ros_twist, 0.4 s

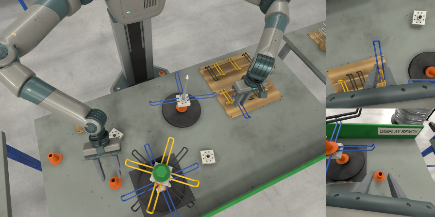R 749 -384 80, 53 -11 -84, -21 -98 0, 52. L 675 259 100, 2 -1 -100, -13 -99 1, 21. Base. Camera 975 -267 944, -43 20 -88, 40 92 1

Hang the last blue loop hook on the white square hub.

right_twist: {linear: {x: 0.000, y: -0.002, z: -0.001}, angular: {x: 0.00, y: 0.00, z: 0.00}}
right_gripper: {position: 0.052}
left_twist: {linear: {x: 0.014, y: -0.242, z: 0.041}, angular: {x: 0.00, y: -0.01, z: -0.11}}
left_gripper: {position: 0.000}
cmd_vel: {linear: {x: 0.000, y: 0.000}, angular: {z: 0.000}}
